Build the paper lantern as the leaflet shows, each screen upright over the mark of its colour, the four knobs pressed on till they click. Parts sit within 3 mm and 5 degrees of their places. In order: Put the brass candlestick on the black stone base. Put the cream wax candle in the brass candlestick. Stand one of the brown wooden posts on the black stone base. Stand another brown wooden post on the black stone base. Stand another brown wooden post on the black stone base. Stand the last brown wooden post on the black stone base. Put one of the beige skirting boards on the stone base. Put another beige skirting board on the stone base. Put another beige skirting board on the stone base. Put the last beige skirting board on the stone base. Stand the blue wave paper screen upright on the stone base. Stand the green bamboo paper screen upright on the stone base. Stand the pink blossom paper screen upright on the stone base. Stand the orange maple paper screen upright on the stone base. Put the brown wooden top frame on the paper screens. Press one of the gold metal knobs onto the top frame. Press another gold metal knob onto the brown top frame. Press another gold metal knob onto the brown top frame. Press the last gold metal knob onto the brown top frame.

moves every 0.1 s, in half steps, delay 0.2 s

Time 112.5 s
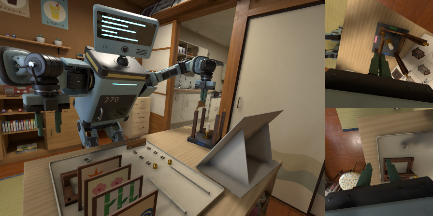C511 R409554364500600500567500574036e335511380 L565532474500600500579500439004e542475548

L500510500e503508502
L500510500e503508502
L500512500e505512503
L500512500e506514501
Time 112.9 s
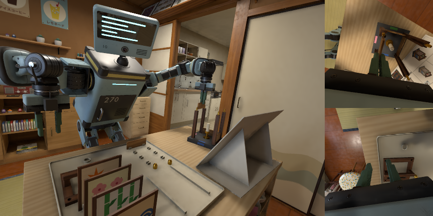C511 R409555364500600500567500574036e335511380 L565535474500600500580500440004e543477549

L500512500
L500510500
L500508500
hold
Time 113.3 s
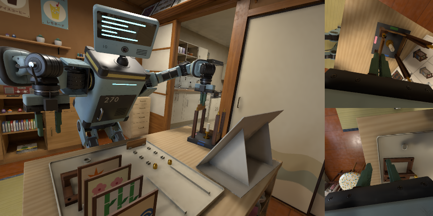C511 R409555364500600500567500574036e335511380 L565537474500600500580500440004e544479549

L500500500
hold
L500502500
L500520500e508520502
L500544500e513536506
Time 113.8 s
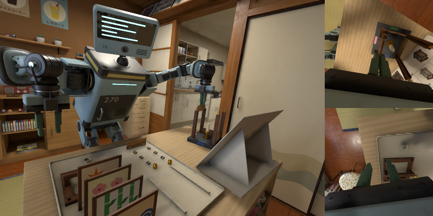C511 R409555364500600500567500574036e335511380 L565538474500600500580500440004e545480549

L502564501e517548503
L500574500e516550500
L500580500
L500580500499500497500
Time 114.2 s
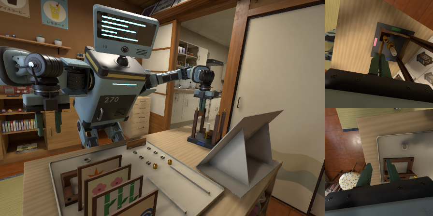C511 R409554364500600500567500574036e335511380 L565549474500600500580500440004e547486549

L500578500
L499578502e506526494
L500572500e505524491
L500560500e505520489
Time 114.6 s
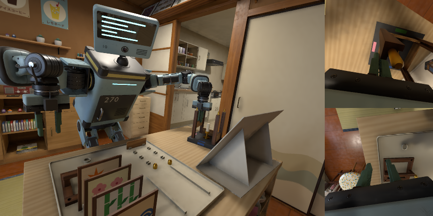C511 R409555364500600500567500574036e335511380 L565566474501600500580499440004e549495549

L500544500
L500526500
L500512500
hold
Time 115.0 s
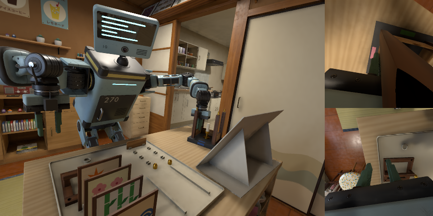C511 R409555364500600500567500574036e335511380 L565578474501600500580500440004e550499547

hold
L500500500
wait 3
L500500500500500500516
hold
hold
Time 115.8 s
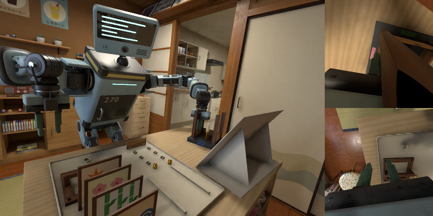C511 R409555364500600500567500574036e335511380 L565578474501600500580499440004e550500547

hold
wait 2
L500476500
L500448500
L500418500
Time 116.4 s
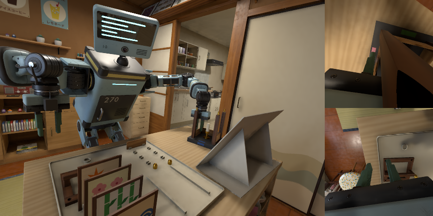C511 R409555364500600500567500574036e335511380 L565578474501600500580499440020e550500547

L500396500e491460511
L501384498e488450509
L494384499e487452502
L468396495502502501500
